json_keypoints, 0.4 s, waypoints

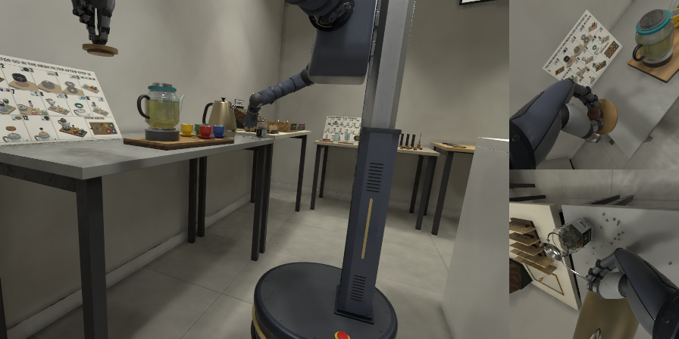R 546 -509 902, 70 -72 -3, -20 -15 -97, 0, tips 14 42 125, 24 54 125, 6 54 126, -10 43 56, -22 42 51. L 550 483 1087, 0 0 -100, -90 43 0, 20, tips 15 -29 124, 24 -63 124, 6 -65 125, -10 -43 56, -22 -41 51. Base. Camera -29 1023 931, 31 -93 -19, -94 -33 7
{"right": {"points": [462.6, -423.2, 906.4, 548.1, -507.8, 912.1, 544.1, -510.8, 892.8], "thumb": [14.4, 42.3, 124.7], "index": [24.1, 53.8, 125.1], "middle": [6.0, 53.9, 125.5], "ring": [-10.0, 43.1, 56.2], "little": [-21.8, 41.7, 50.7]}, "left": {"points": [550.8, 483.1, 1206.7, 532.5, 491.8, 1086.8, 568.4, 474.6, 1086.6], "thumb": [14.9, -29.0, 124.3], "index": [23.7, -63.0, 124.5], "middle": [6.2, -64.7, 124.9], "ring": [-9.9, -42.9, 55.6], "little": [-21.7, -41.4, 50.7]}, "base": [0.0, 0.0, 0.000]}

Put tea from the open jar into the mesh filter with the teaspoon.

{"right": {"points": [462.9, -423.2, 910.1, 548.6, -507.7, 915.4, 543.8, -511.3, 896.3], "thumb": [17.0, 58.0, 119.1], "index": [22.1, 45.8, 122.0], "middle": [5.5, 46.7, 122.2], "ring": [-10.1, 43.3, 56.1], "little": [-21.4, 41.7, 50.6]}, "left": {"points": [550.4, 483.0, 1207.1, 538.9, 488.5, 1087.1, 561.4, 477.7, 1087.1], "thumb": [15.9, -48.8, 118.3], "index": [22.3, -55.8, 122.3], "middle": [5.9, -53.8, 120.1], "ring": [-10.0, -43.1, 55.2], "little": [-21.3, -41.5, 50.7]}}
